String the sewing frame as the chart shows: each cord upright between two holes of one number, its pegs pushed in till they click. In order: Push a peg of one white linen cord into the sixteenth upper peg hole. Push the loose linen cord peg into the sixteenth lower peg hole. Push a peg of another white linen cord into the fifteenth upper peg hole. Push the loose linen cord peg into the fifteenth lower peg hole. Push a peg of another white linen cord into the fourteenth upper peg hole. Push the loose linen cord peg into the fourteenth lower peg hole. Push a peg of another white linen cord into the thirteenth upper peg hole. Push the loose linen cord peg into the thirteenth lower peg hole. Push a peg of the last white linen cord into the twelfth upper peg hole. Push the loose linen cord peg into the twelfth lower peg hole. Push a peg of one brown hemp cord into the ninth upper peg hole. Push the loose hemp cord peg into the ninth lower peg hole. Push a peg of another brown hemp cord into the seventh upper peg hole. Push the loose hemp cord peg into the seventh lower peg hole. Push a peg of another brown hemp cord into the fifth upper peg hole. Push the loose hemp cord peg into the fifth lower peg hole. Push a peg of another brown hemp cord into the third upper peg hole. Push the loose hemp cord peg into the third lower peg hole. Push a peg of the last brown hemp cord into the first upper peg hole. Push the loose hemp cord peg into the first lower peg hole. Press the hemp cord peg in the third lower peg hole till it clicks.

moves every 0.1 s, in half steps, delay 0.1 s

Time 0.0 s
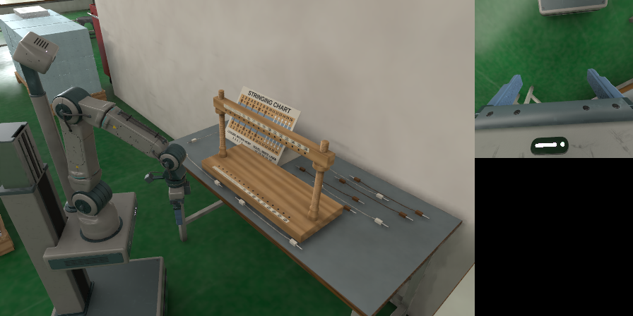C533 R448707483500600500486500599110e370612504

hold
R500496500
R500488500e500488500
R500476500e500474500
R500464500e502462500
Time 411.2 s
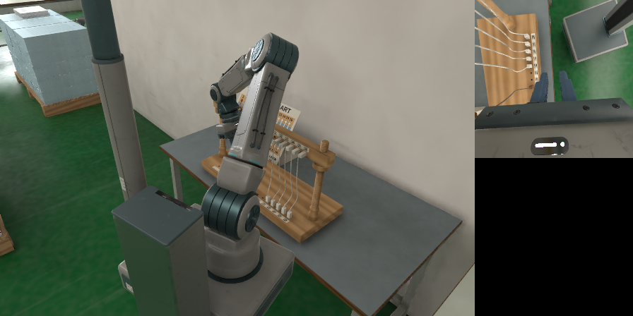C533 R504664510526592471422502437019e522562463

R535462450505536508500
R535466452505536506500
R535474454505536506500
R535480452502538504500
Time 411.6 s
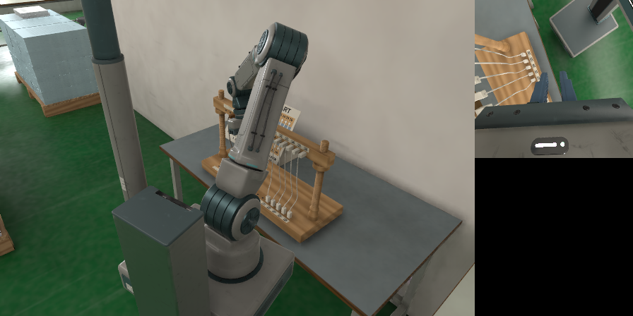C533 R512656498512595470407500464019e525551445

R537486450502538502500
R538490447502538500500e498478450
R538492447502538500500
R541492449500536500500
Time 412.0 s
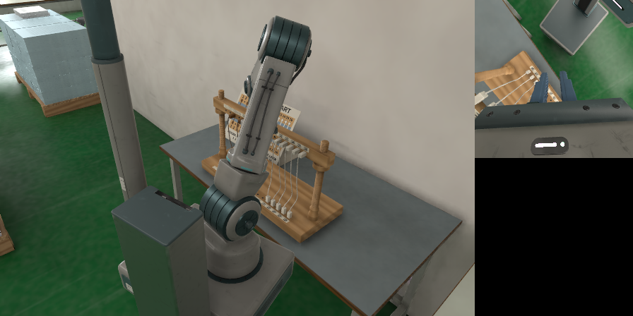C533 R520654488503595470400500491019e524546434

R543494449500536500500
R543496449500538500500
R541494449500538500500
R541494451500538500500
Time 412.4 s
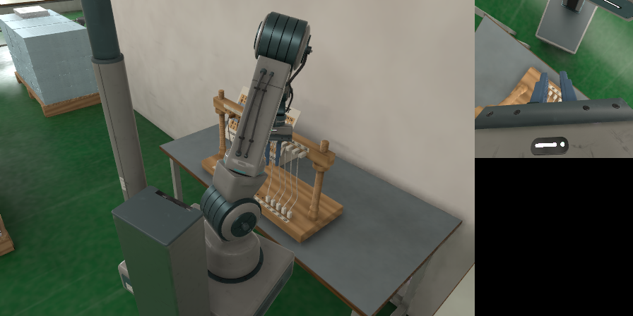C533 R528653478496596471401500515019e522543427

R541496449502538500500
R541496449502538500500
R541496449500536500500
R541496451500536500500
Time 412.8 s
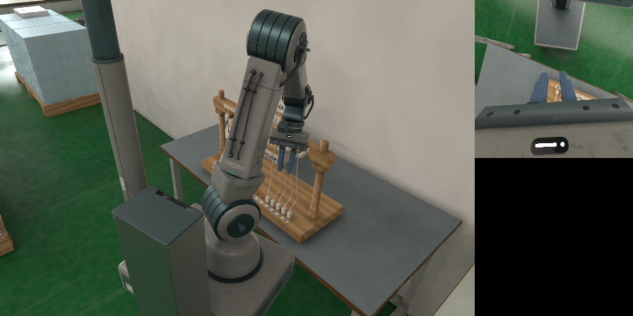C533 R538652466487596475410500544019e517540419

R541496449500538500500
R540494447500538498500
R537492450500538498500
R537494452500538500500
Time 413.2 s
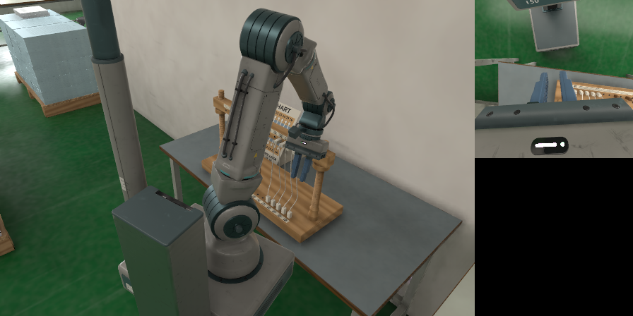C533 R546651456481596479426500567019e515539414

R539496451500536500500
R539498451500536502500
R535498450500538502500
R532498448500538502500
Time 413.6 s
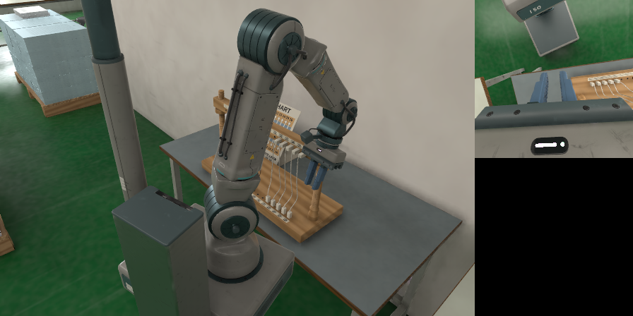C533 R554650446475596486447499585019e515539411

R530500446500538500500
R530500448498536502500
R529500451498536502500
R531502452500538502500
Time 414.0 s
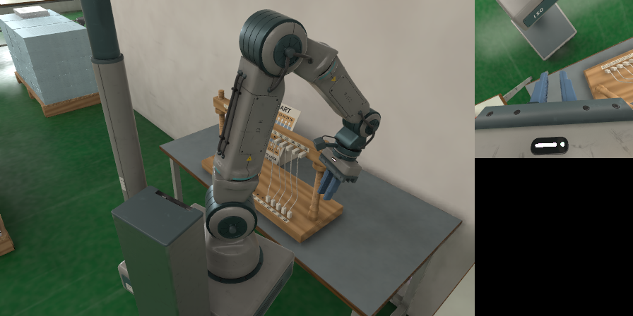C533 R560650435471595493472498596019e516539408

R531502450500538502500
R530502448500538502500
R531502450498536502500
R531502450498536502500
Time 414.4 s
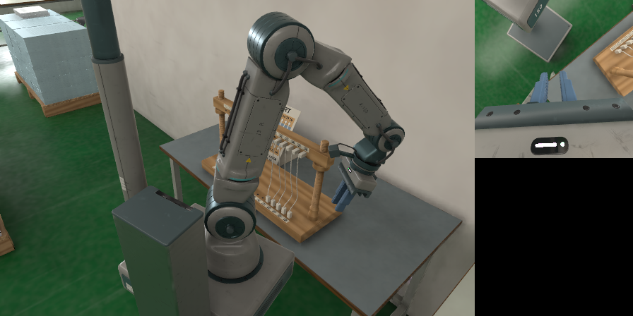C533 R566650426469595501496498600019e518539406

R533502450500538502500
R533500450500538502500
R533500450500538502500e519506476
R533502450498538502500
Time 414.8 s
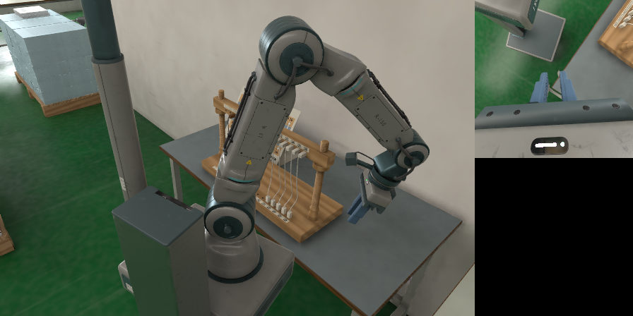C533 R574651414468594510527498596019e523541402

R532502448498538502500
R531502452500534502500
R527502457500530500500
R520502466500524500500
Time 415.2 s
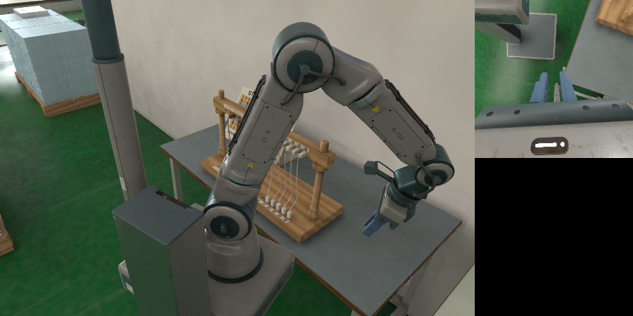C533 R580651405470594517548499588019e527542399

R514500478500518500500
R507500487
R504500496498504500500
hold
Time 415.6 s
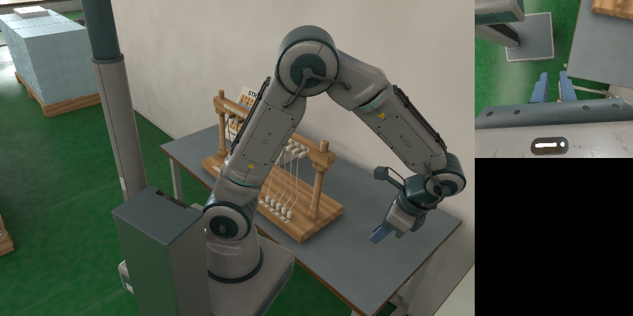C533 R582651400472594520557499582019e529543397

R500500502500500500500
hold
hold
B500500502
R500500500 B500500507
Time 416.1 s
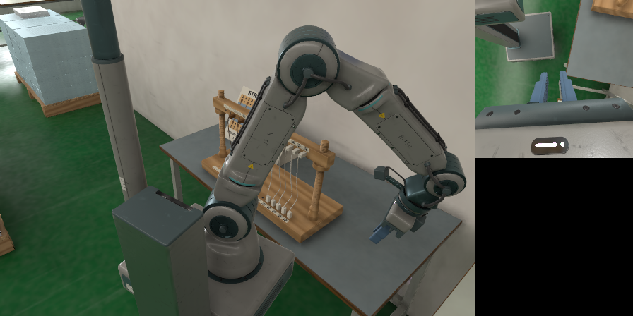C533 R582651401472594520557499582019e529543397

B501500515
B501500525
R500500502 B502500533
B502500541
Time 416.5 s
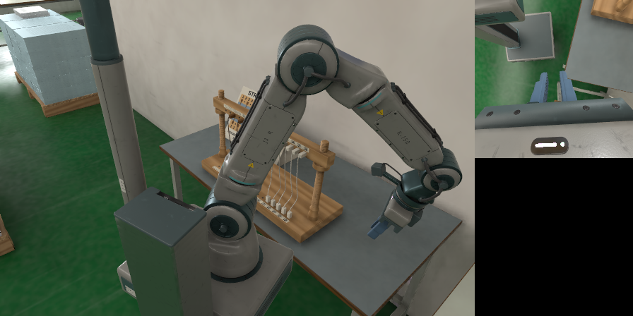C533 R582651406471594519553499585019e529543398

B503500547
B503500554
B503500560
R500500502 B503500566
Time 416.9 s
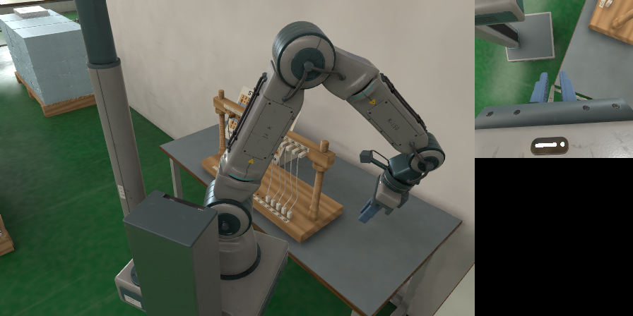C533 R579651422469594514539499592019e528543407

B504500571
R500500502500498500500 B505500576
B505500580
R498500500 B505500583
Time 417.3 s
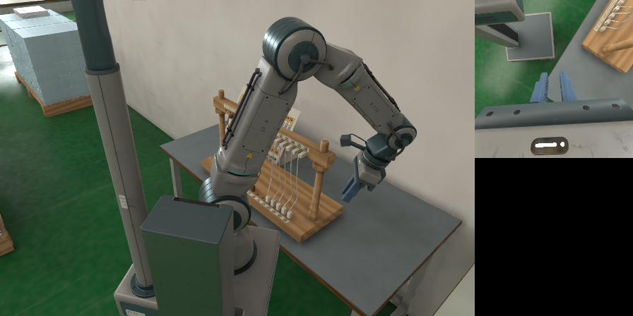C533 R572651441466594508520499598019e525543414

B504500586
B504500587
B505500588
B505500587
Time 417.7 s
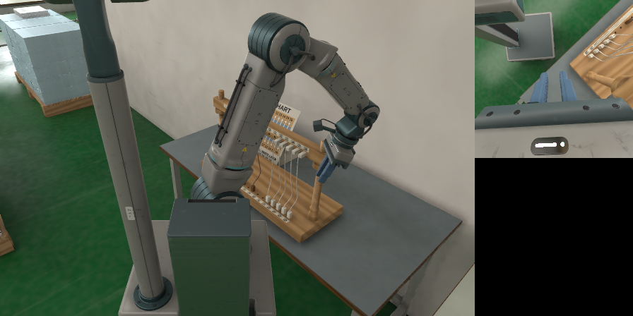C533 R556651464466594498492499600019e518543427

B505500587
B505500586
B505500583
B504500579
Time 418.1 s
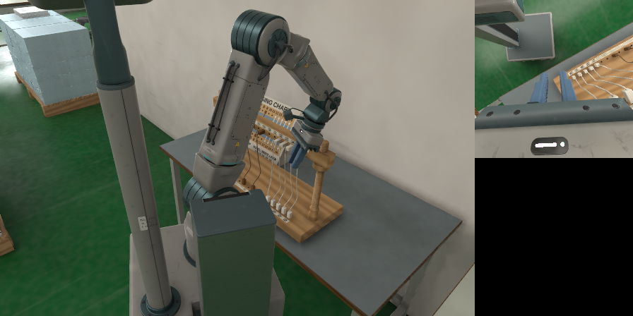C533 R537651480467594490468499595019e509543435

B504500575
B504500570
B504500565
B504500559
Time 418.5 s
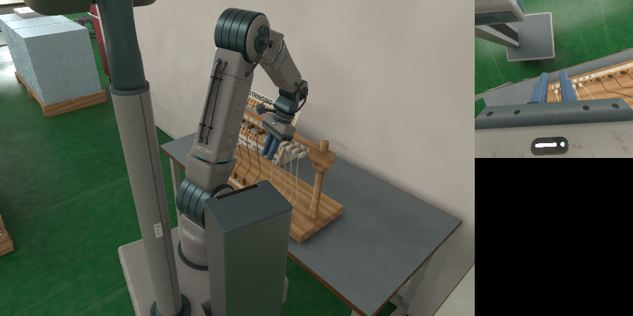C533 R521651489470594484451499587019e502543439

R502500500 B503500552
B503500544
B502500536
B502500529
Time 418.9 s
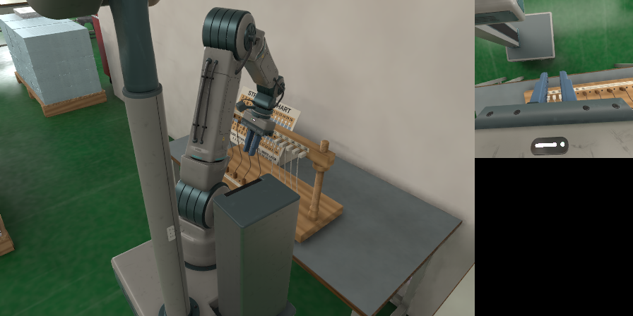C533 R506651495473594479438499579019e494543443

B501500521
R502500500500502500500 B501500513
R502500500
B503500500
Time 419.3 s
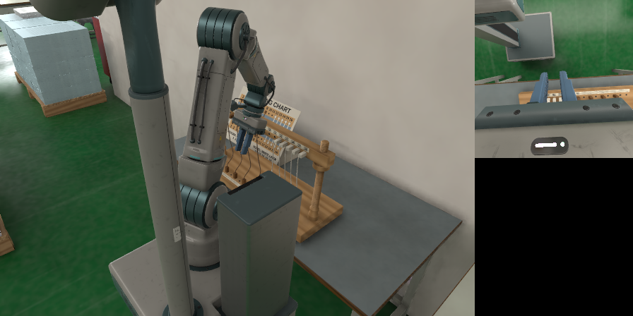C533 R502651496473594478435500576019e492543443

B507500499
B513500499
B518500500
B523500500
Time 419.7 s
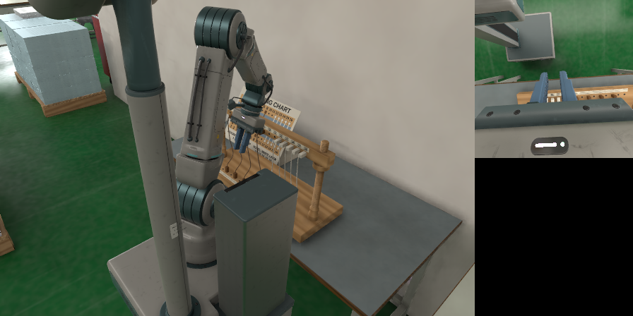C533 R499651499473594478436499577019e489543447

B527500501
B532500501
B537500501
B542500500
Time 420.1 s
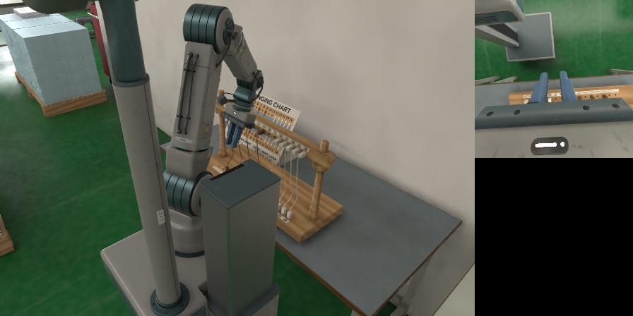C533 R492651508473594478436499577019e483543454

B546500500
B549500500
B553500500
B557500500
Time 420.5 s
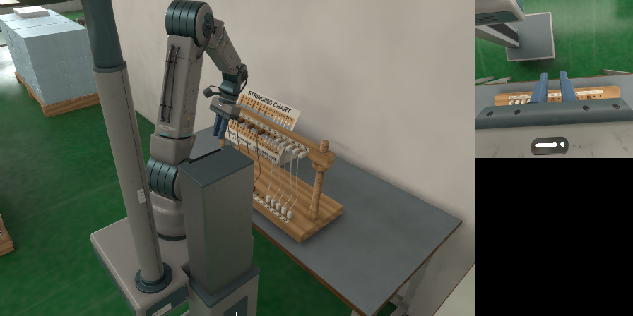C533 R478651525473594478436499577019e468543472

B561500499
B563500499
B566500499
B569500499
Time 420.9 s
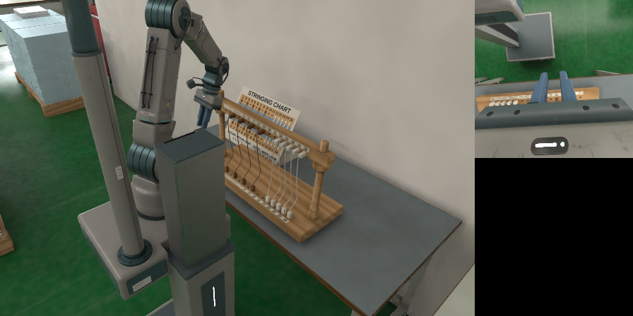C533 R463651542473594478436499577019e455543487

B571500499
B573500499
B575500499
B576500499
